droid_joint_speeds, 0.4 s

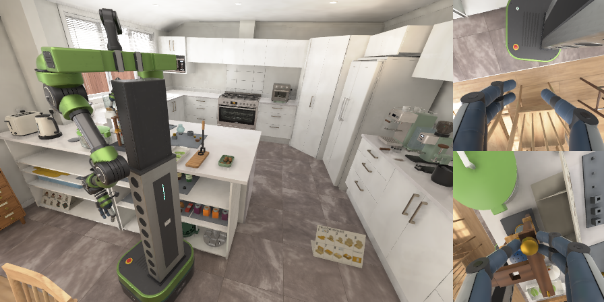R joints 17 72 28 40 -110 82, 760 -365 1226, 0 0 -100, 3 -100 0, 25, tips 0 -21 146, 12 21 146, -12 20 147. L joints -4 -51 116 3 -105 4, 37 219 840, 0 0 -100, -100 0 0, 40, tips 0 29 145, 12 -28 146, -12 -28 146. Torso joints 767. Base. Camera -915 584 1675, 44 -78 -44, -86 -51 4

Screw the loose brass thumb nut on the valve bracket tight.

[0.00, 0.05, -0.11, -0.02, 0.04, -0.05, 0.98, 0.000, 0.063, -0.032, 0.000, -0.050, -0.021, 0.000, -0.050, -0.021, 0.00, 0.00, 0.00, 0.00, 0.00, 0.00, 0.68, 0.000, 0.000, 0.000, 0.000, 0.000, 0.000, 0.000, 0.000, 0.000, 0.000, 0.000, 0.000, 0.000]
